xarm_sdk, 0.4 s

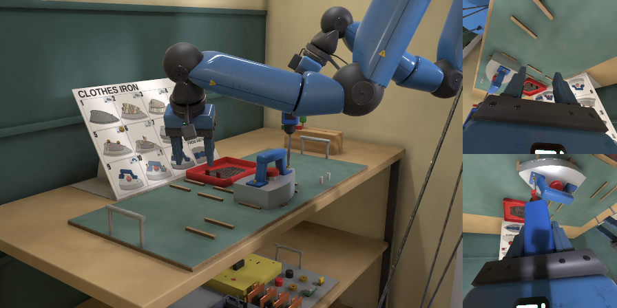R 444 88 237, 44 24 -87, -47 88 1, 46. L 487 391 154, 21 -37 -91, 87 49 0, 55. Base. Camera -165 1154 427, 57 -78 -26, -81 -59 1
right.set_servo_cartesian([443.9, 87.8, 237.4, 179.6, 30.0, -152.3])
right.set_gripper_position(417)
left.set_servo_cartesian([486.9, 391.1, 154.0, -179.9, 25.0, 119.7])
left.set_gripper_position(495)
base.move(0.0, 0.0, 0.0)

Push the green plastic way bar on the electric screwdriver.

right.set_servo_cartesian([450.6, 87.9, 234.9, 180.2, 30.7, -152.1])
right.set_gripper_position(327)
left.set_servo_cartesian([487.5, 391.2, 153.7, -179.9, 25.0, 119.7])
